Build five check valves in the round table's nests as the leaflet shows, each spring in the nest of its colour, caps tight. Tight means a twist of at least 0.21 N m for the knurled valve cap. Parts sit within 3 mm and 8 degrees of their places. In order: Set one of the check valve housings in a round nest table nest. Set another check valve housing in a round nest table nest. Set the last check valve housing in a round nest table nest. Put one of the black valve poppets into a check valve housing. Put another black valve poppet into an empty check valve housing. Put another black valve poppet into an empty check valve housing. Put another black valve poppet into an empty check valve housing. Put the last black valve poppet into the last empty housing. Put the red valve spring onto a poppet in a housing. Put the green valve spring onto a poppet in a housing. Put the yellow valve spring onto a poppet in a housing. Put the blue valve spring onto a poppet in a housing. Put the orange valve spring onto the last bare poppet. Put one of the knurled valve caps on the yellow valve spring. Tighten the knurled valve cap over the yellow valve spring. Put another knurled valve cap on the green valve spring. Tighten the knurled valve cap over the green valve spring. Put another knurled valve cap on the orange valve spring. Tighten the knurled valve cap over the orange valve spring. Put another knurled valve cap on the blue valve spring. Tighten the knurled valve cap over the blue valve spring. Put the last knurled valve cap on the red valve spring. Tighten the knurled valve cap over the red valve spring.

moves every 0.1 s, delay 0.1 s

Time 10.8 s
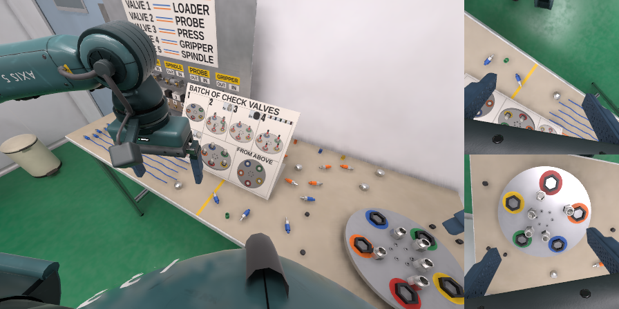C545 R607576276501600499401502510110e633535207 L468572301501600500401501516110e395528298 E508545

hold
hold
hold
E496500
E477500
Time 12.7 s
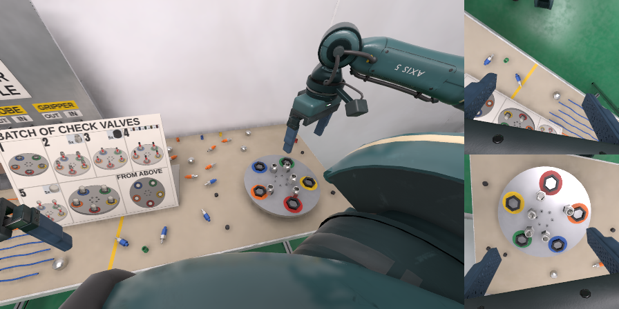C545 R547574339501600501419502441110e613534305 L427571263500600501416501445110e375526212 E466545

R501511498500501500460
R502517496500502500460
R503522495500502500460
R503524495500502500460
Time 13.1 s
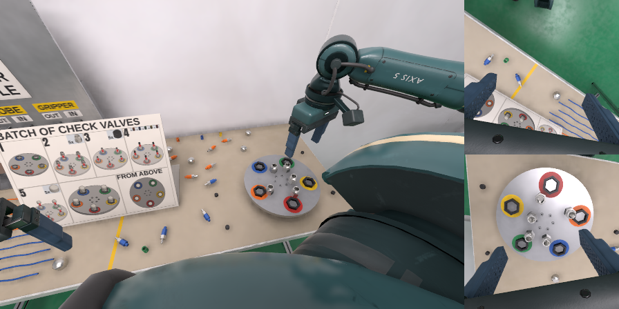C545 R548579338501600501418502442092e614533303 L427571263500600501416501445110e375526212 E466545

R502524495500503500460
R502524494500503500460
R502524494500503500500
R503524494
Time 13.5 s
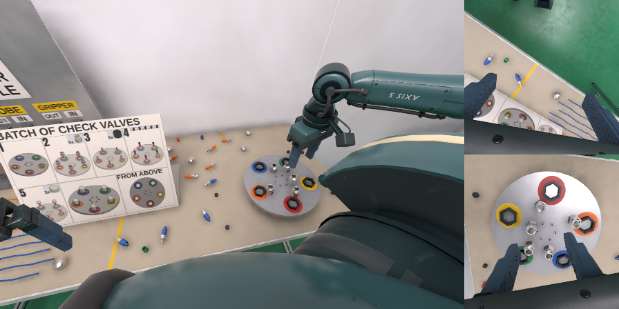C545 R549590335502600500416502445056e615532300 L427571263500600501416501445110e375526212 E466545

R503524494500502500500
R502524494500503501500
R502524495500503501500
R502524495500503500500
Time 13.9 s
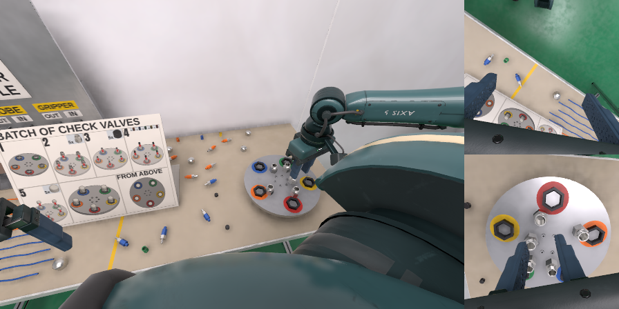C545 R550600333501600500414501449034e616531299 L427571263500600501416501445110e375526212 E466545

R502523495
R501519495500502500500
R501513497
R500507499
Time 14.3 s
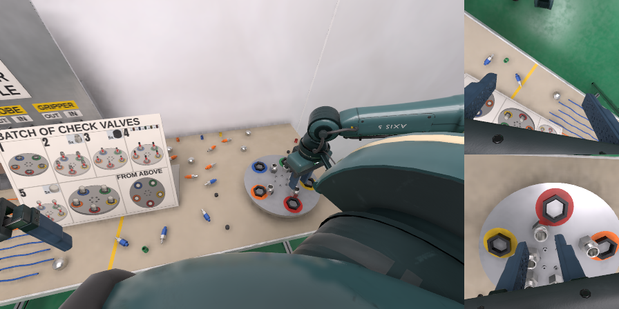C545 R551610331501600500412501452034e615531301 L427571263500600501416501445110e375526212 E466545

hold
R500500500
hold
R500500500500500500503
R500501500
R500502500
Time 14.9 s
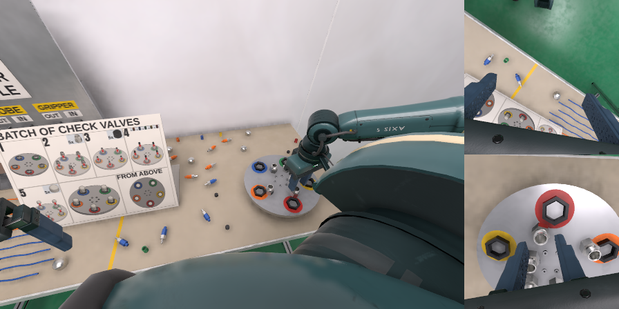C545 R551612330501600500412501452034e615531301 L427571263500600501416501445110e375526212 E466545

R501503499500500500496
R501504499500499500500
R501505499
R500505500501499500500
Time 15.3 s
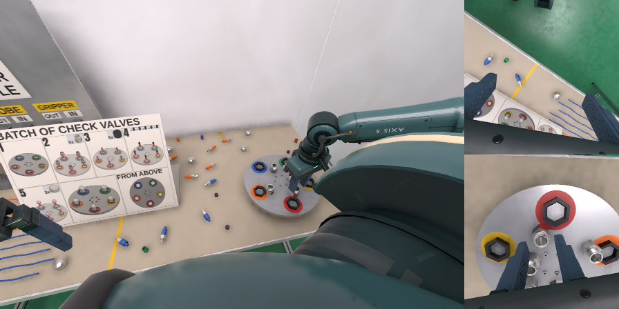C545 R551613330501600500412501452033e615531301 L427571263500600501416501445110e375526212 E466545

R500505500
R501505499500499500500
R501505499
R500505500
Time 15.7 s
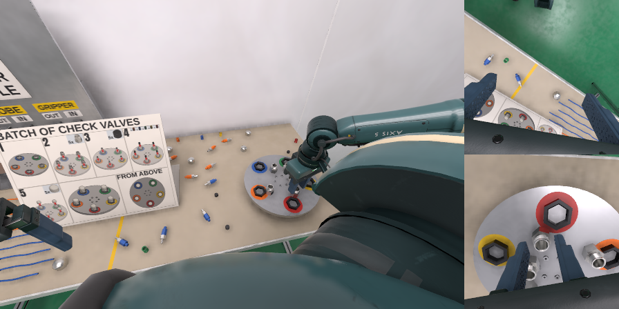C545 R551615330501600501413502451033e614531302 L427571263500600501416501445110e375526212 E466545

R500505500
R500505500
R500505500
R500505500
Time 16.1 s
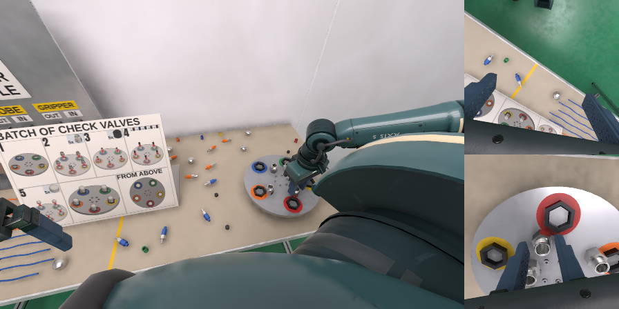C545 R551618330501600501413502450033e614532303 L427571263500600501416501445110e375526212 E466545

R500504500
R500503500
hold
hold
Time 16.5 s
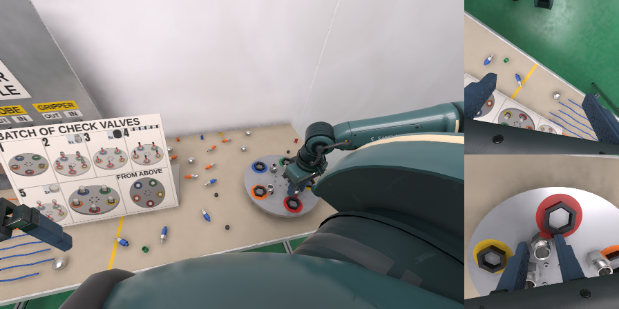C545 R551619330501600501413502450033e614532304 L427571263500600501416501445110e375526212 E466545

hold
R500500500500500500486
hold
hold
hold
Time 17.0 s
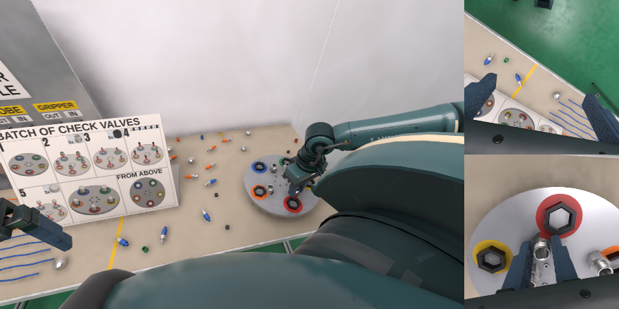C545 R551619330501600501413502450024e614532304 L427571263500600501416501445110e375526212 E466545

hold
R500500500500500500493
R500500500500500500504
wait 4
R500497500
R500493500
R500489499
R499488498500501500500
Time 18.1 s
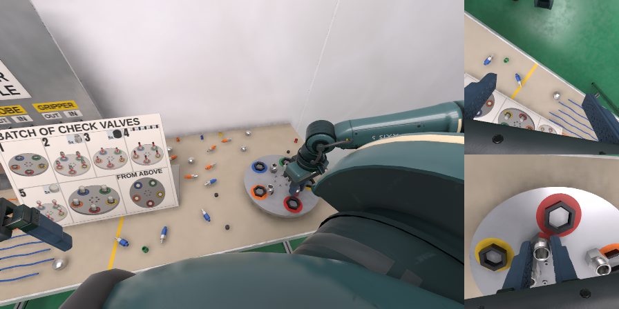C545 R551618330501600501413502450023e614532303 L427571263500600501416501445110e375526212 E466545

R498490494500505500500e503501494
R497494491500509500500
R495498488500512500500
R495500486500513500500
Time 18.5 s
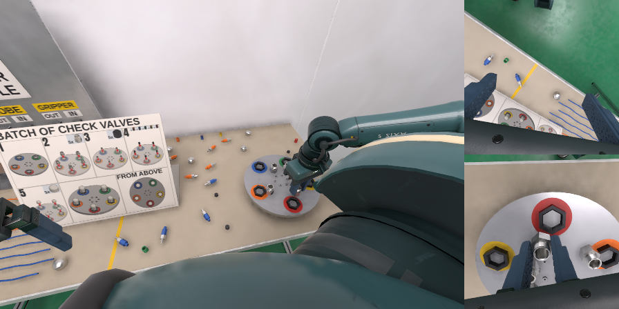C545 R550614327501600501409502459023e615531301 L427571263500600501416501445110e375526212 E466545

R495501486499513500500
R496502488499511500500
R497504492500507500500
R498505496500502500500
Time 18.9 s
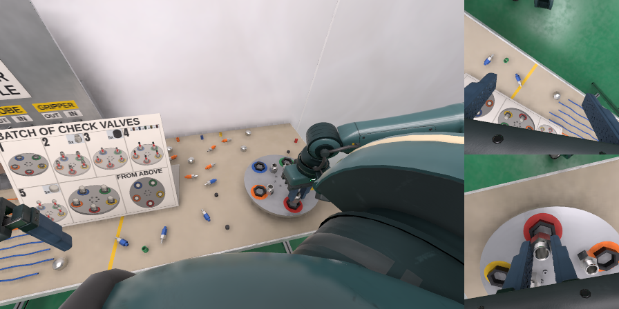C545 R548615321502600500403502476023e615531301 L427571263500600501416501445110e375526212 E466545

R499504499
hold
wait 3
R500500500
R500501499
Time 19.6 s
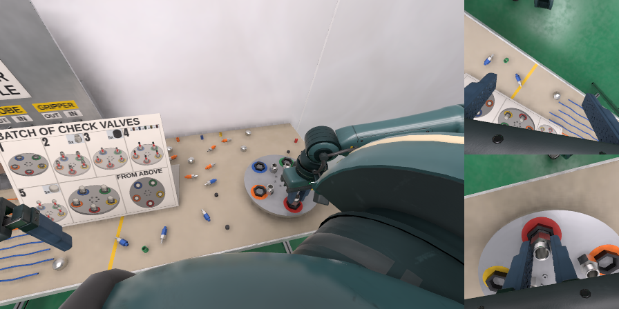C545 R548616321502600500403502476023e614532302 L427571263500600501416501445110e375526212 E466545

R501502499
R500503499
R500503500
R500504500
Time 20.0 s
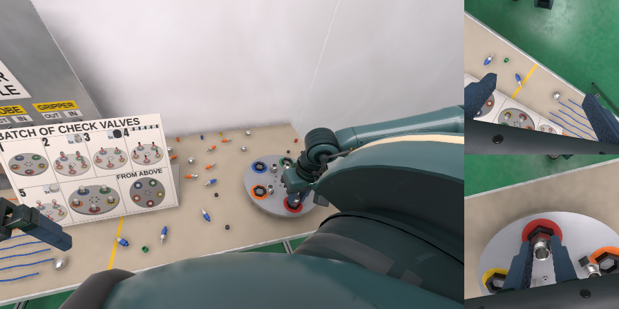C545 R548617321502600500403502476023e614532302 L427571263500600501416501445110e375526212 E466545

R500504500
R500504500
R500503500500500500500
hold
